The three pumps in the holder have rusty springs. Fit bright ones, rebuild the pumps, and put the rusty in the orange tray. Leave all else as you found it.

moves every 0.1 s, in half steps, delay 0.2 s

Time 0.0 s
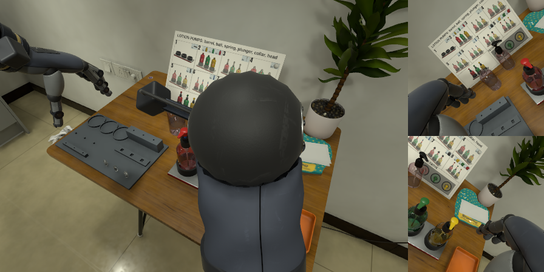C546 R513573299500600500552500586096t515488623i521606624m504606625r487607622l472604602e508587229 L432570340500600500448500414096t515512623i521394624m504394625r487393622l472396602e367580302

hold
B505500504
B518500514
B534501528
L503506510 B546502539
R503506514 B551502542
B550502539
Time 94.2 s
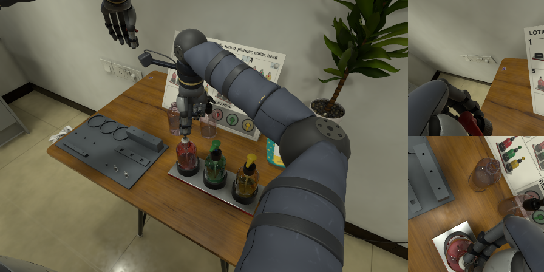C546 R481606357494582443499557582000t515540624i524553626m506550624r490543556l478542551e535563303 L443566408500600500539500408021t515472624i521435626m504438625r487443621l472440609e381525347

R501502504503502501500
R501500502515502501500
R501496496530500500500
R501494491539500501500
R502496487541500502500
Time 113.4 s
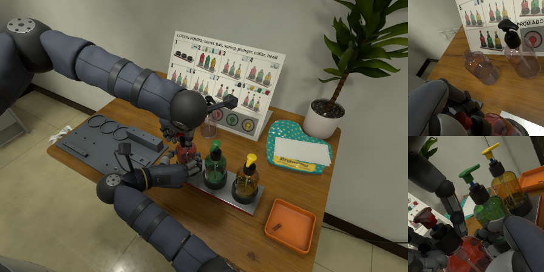C546 R480629354530535589595500468053t515513625i524581625m506581626r490543556l478541551e502628272 L481614355500600500539500408021t515472624i521435626m504437625r487442622l472440610e415544349

L497500499500602500500
L497500499500606500500t503470488e403486510
L500500500500606500500
L500500500500604500500
L497500499499598498500e428500496
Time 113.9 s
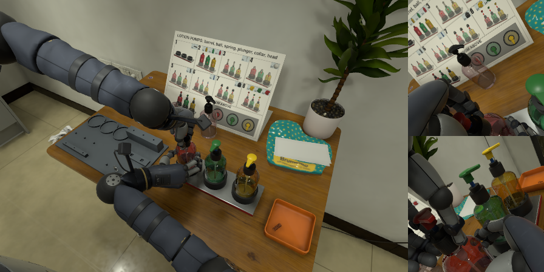C546 R480629354530535589595500468053t515513625i524581625m506581626r490543556l478541551e502628272 L481614355500600500460500408021t516472624i520435626m504437625r487444622l472441610e399540352

L497502499497592499500e452480492
L498500501499580498500
L500500500499566498500
L499500503500560500500
L499500503500558500500e497516503
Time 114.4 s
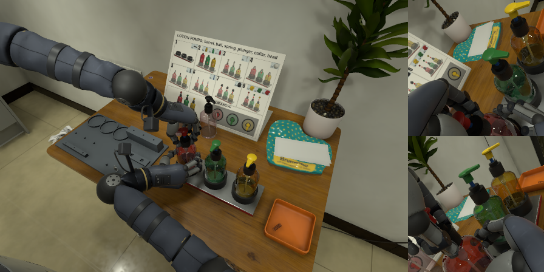C546 R480629354530535589595500468053t515513625i524581625m506581626r490543556l478541551e502628272 L480614355500600500406500467021t516471624i520435626m504437625r487444622l472441610e383538351

L501500502500560500500
L500500500497564499500
L500500500497566499500
L498500501500578500500t501470488i500522492e531554508
L500502500500592500500
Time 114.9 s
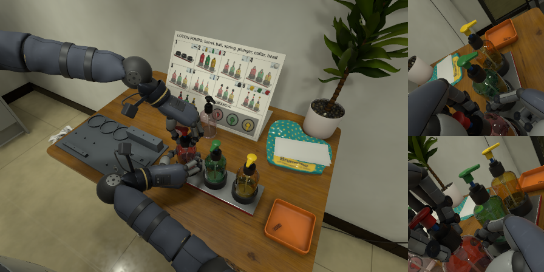C546 R480629354530535589595500468053t515513625i524581625m506581626r490543556l478541551e502628272 L480614355500600500402500522021t516471624i520435626m504437625r487444622l472441610e381546353

L502502499500600500500
L501500502500604500500e594524500
L500500500502606499500
L502502499503606501500e612502487
L502502499503606501500
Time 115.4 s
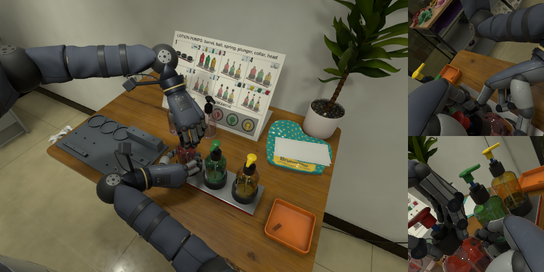C546 R480629354531535589595500467053t515513625i524581625m506581626r490543556l478541551e502628272 L480614355501600499454501589021t515471624i521435626m504436625r487444622l472441610e396558354

L500500500501604502500t502475491i500519494m500508497
L500500500501572502500t500489497i500508498m500504499e572492480
L500500500503532503500t500501500i499499500m500499500
L500500500503506503500t500502500i499498500m500498500r500498500l500498500
L498502501503490501500t500502500i499497500m500497500r500496500l500496500
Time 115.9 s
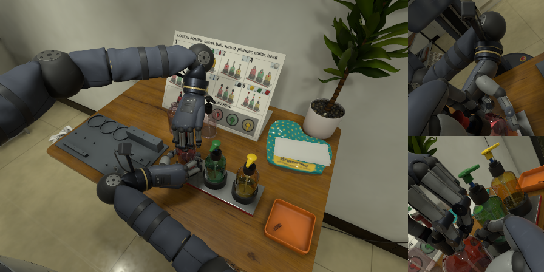C546 R480629354531535589595500467053t515513625i524581625m506581626r490543556l478541551e502628272 L481615355501600499531501595022t515472624i522435626m504436625r487444622l472441610e420558349

L500502500502456499500t500503500i500496500m500496500r500495500l500495500
L500500500500420500500t500509500i500491499m500490500r500485500l500484500
L499500503500400500500t500514500i500487499m500487500r500481500l500483500e404500522
L498498501500394500500t500510500i500490499r500484500l500486500
L498498501500394500500i500495500r500490500l500491499e394488513
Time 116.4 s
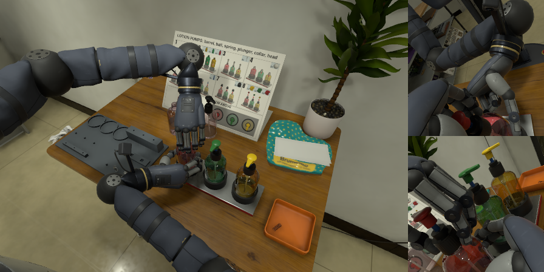C546 R480629354530535589595500468053t515513625i524581625m506581626r490543556l478541551e502628272 L481615355500600500493500600038t515480624i521427626m504427626r487433622l472429610e414559351

L499500498499394498500r500496500
L500498500499394498500e406466498
L500498500499394498500i500501500
L499498498499408498500e452430490
L501498496499428498500
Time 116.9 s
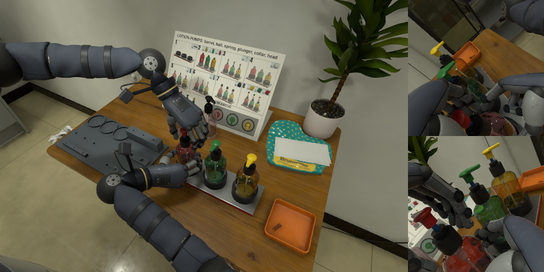C546 R480629354530535589595500468053t515513625i524581625m506581626r490543556l478541551e502628272 L480615355499600500414499551053t515487624i521419626m504420626r487419622l472417609e388555354

L502498499502438499500t500499500
L500500500502442499500e517418483
L499500498500444500500e520432484
L499500498498446501500e511474494
L499500498500448500500e498516505
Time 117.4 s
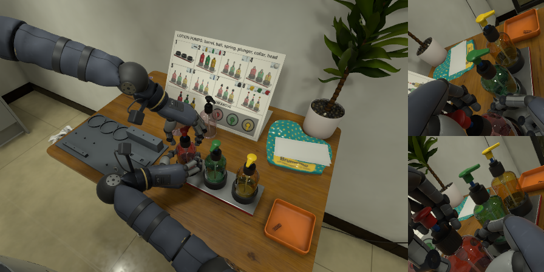C546 R480629354531535589595500468053t515513625i524581625m506581626r490543556l478541551e502628272 L480615355500600500401500489052t515487624i521420626m504420626r487419622l472417609e383535351

L500502500500440500500e494548513
L501500502500422500500e514554514
L501498502500406500500
L503498501502398499500
L502500499502394499500e587502500
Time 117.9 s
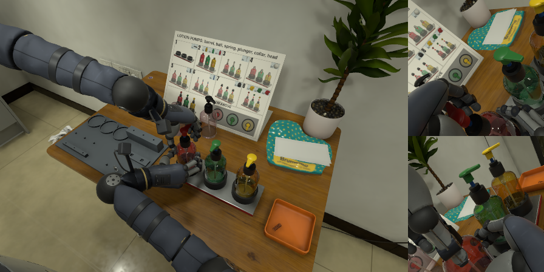C546 R480629354531535589595500468053t515513624i524581625m506581626r490543556l478541551e502628272 L480615355500600499424499435052t515487624i521420626m504420626r487419622l472417609e385539352

L502500499501394502500
L502498499501394502500
L499502498499394503500e596508484
L499502498499406503500t500494500i500506500m500506500r500506500l500507500e580500481
L499500498501438502500t500488500i500512500m500512500r500512500l500513500
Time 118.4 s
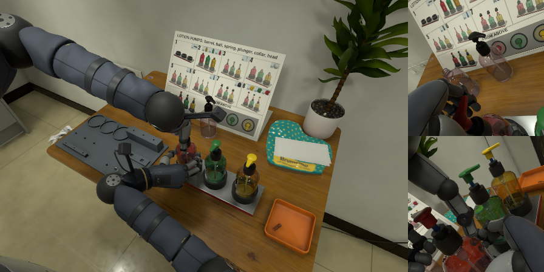C546 R480629354530535589595500468053t515513625i524581625m506581626r490543556l478541551e502628272 L481615355501600500510500401052t515487624i521420626m504420626r487419622l472417609e406543352

L501500497499468503500t500488500i500512500m500512500r500512500l501513500
L500500500499490503500t500489500i500513500m500513500r500512500l501513500
Lt500490500i500506500m500506500r500505500l500505500
L499500498500502500500t500502500i500504500m500506500r500506500l500505500
L499500498500502500500t501493498i500506498m500502499r500506500l500505500
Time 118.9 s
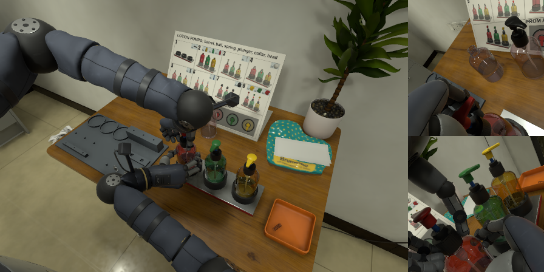C546 R480629354530535589595500468053t515513625i524581625m506581626r490543556l478541551e502628272 L481615355500600500548500412025t515474625i521434626m504435626r487434622l473434609e418544349

Lt502481494i499512496m501505497
Lt503469488i499517494m501507496
L500500500500514500500t503469488i499517494
L500500500500554500500i499519494m500509497r500502500l500501500
L498500501500594500500i499520493e428474513
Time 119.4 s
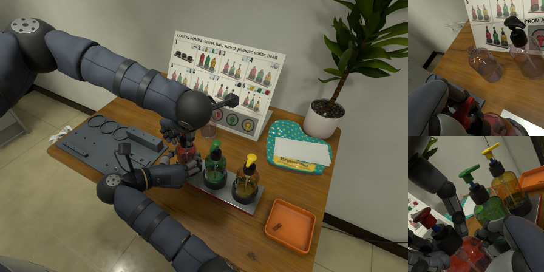C546 R480629354530535589595500468053t515513625i524581625m506581626r490543556l478541551e502628272 L481615355500600500546500411021t516472624i521435626m504436625r487441622l472440609e418543349

L496500501500610500500t502472489
L498500501499612498500
L500500500497614499500e398496507
Ri497482498m500481495 L497500499500610500500
L497500499499600498500e424492496
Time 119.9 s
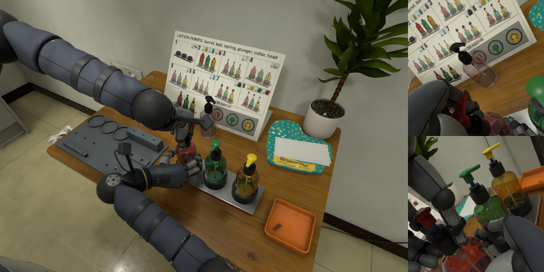C546 R480629354531535589595500468053t515513625i524581625m506581626r490543556l478541551e502628272 L481615355500600500463500407021t516471624i521435626m503436625r487443622l472440609e400540352

L497502499499590498500e452480492
L498500501499578498500
L499500503499566498500
L499500503500560500500
L499500503500556500500e492516503
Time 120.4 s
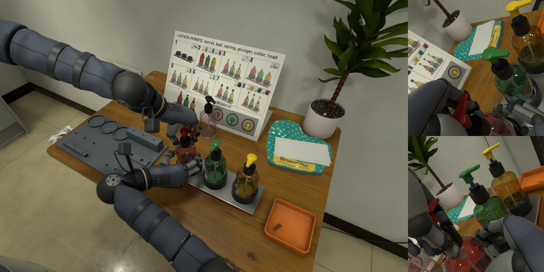C546 R480629354531535589595500468053t515513625i523581626m506581626r490543556l478541551e502628272 L480615355500600500406500465021t516471624i521435626m503436625r487443622l472440609e384536351

L501500502500558500500
L501500502498564501500
L501500502498568501500t501472489
L500500500497574499500e522560509
L500500500499588498500
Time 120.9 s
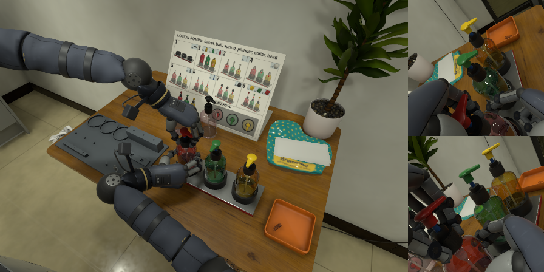C546 R480629354531535589595500467053t515513625i523581626m506581626r490543556l478541551e502628272 L480615355499600500402499520021t516471624i521435626m503436625r487443622l472440609e382544352

L500500500500600500500
L501500502498608501500e596530501
L502500499499612503500
L502500499501614502500e618506485
L502500499500614500500
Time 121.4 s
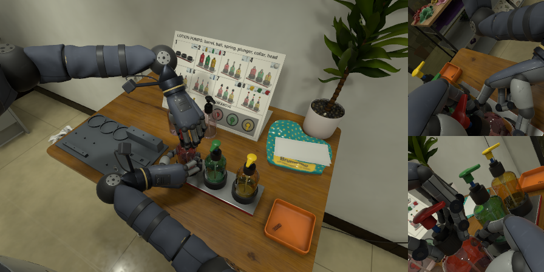C546 R480629354531535589595500467053t515513625i523581626m506581626r490543556l478541551e502628272 L480615355500600500452500588021t515471624i521435626m503436626r487443622l472440609e395557354

L500500500501612502500e606494470
L502500499501602502500
L500500500501564502500t497472489
hold
R498500501500500500500 L496500501503504501500t492473490i500521493
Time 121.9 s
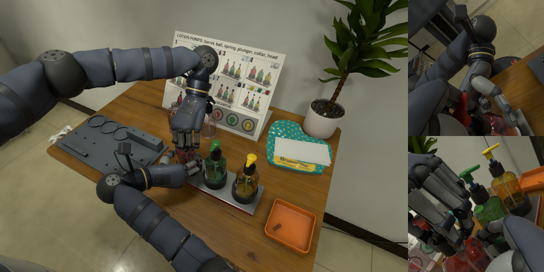C546 R480629354531535589594500467053t515513625i522581626m506581626r490543556l478541551e501627272 L481615355501600499545501589020t521471624i520434626m503438625r487443622l472440609e423558348

L498500501
R500500500t502536490i499483497m500482495 Lt491473489m502507497
hold
Lt489473489i500522492
Lt494481494i500516495m501505498
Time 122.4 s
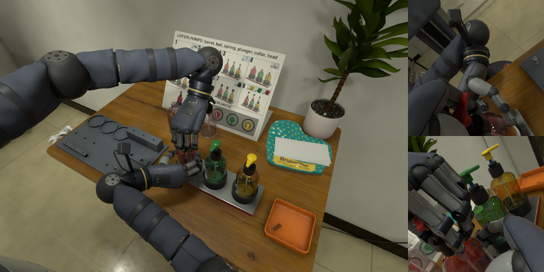C546 R480629354532534588594499466053t515512625i523581626m507580625r490543556l478541551e501627272 L481615355500600500548500588020t521471624i520434626m503438625r487443622l472440609e425558347

L498500501500504500500t497494499i500505499m500502500
Lt500501500i499499500m500499500r500499500l500499500
L500500500500498500500t499502500i500497500m500498500r500497500l500497500
L500500500500482500500t499503500i500496500m500496500r500496500l500496500
L500502500500446500500t499504500i500496500m500495500r500494500l500494500e459502515
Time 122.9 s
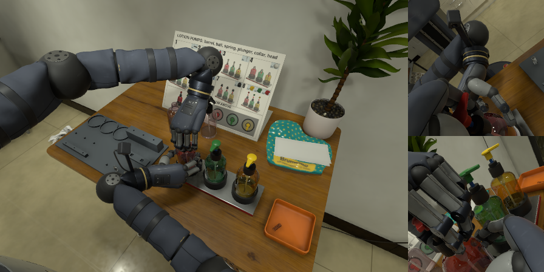C546 R480629354532535588594500466053t515512624i523581625m507580625r490543556l478541551e501627272 L480615355500600500549500587023t522473624i520433626m503437626r487442622l472440609e425558347

L500502500502412499500t497512500i500490499m500485499r500485500l500485500
L498498501500396500500t495512500i500489499m500485499r500480500l500483500e406498528
L497496499499392498500i501492499m501490500
L499498498499392498500t497504500l500493500
L499500498499392498500t498501500e393490511
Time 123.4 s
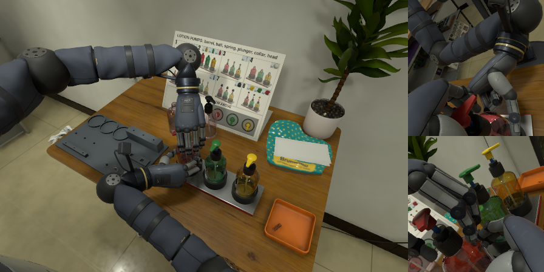C546 R480629354531535589594500467053t515513624i523581625m507581625r490543556l478541551e501628272 L480615355499600500486499599049t518485624i520421625m503421625r487423622l472422609e412558351

L500498500499394498500
L500498500499396498500e420460497
L501498497499408498500
L501498497499420498500e469430490
L501498497499428498500
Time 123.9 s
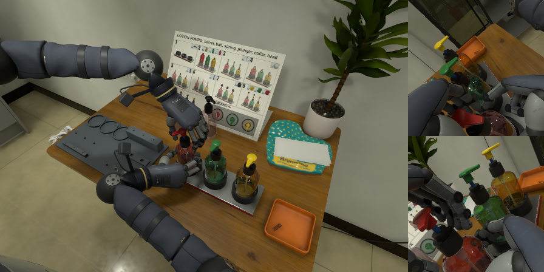C546 R480629354531535589594500467053t515513624i523581625m507581625r490543556l478541551e501628272 L480615356499600500411499545052t515487624i521419625m504420625r487419622l472417609e386553354

L501498497501438497500
L501500497500446500500
L499500498498448501500e522440485
L499500498500448500500e509478495
L499500498500440500500e495528508
